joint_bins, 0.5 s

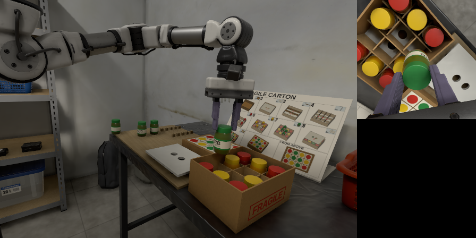R joints -23 107 91 103 74 85 44, 672 -247 188, 0 0 -100, -84 55 0, 39. Torso joints 596. Base. Camera 300 -547 302, 58 79 -22, 81 -58 6

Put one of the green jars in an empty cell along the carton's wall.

130 121 137 130 137 120 126 0 128 128 128 128
